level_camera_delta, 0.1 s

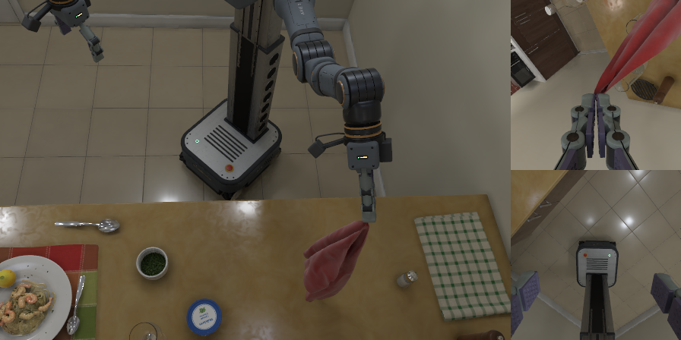R -342 794 717, 0 100 0, -75 0 66, 106. L 272 721 290, 21 68 -70, 36 61 70, 1. Camera 1295, 7 89 45, 100 -8 0

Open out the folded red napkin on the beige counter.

R500500500500500500501 L518501489503506481501
